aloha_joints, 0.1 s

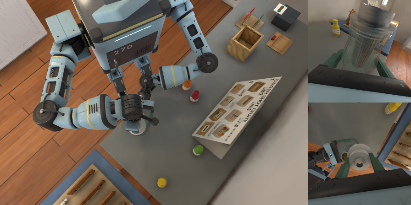R joints 103 37 -77 106 -86 102 -164, 441 -156 265, 1 0 -100, 81 -59 0, 56. L joints 77 11 -109 112 -16 -67 93, 392 -131 100, 72 -60 -34, -64 -77 0, 93. Torso joints 494. Base. Camera 720 -220 1219, -32 17 -93, 47 88 0
[1.339, 0.186, -1.896, 1.963, -0.274, -1.173, 1.617, 0.85, 1.806, 0.640, -1.346, 1.851, -1.508, 1.785, -2.861, 0.51, 0.494, 0.000, 0.000, 0.000]

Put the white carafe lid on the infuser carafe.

[1.339, 0.186, -1.896, 1.962, -0.273, -1.172, 1.617, 0.76, 1.797, 0.638, -1.334, 1.938, -1.484, 1.785, -2.865, 0.42, 0.494, 0.000, 0.000, 0.000]
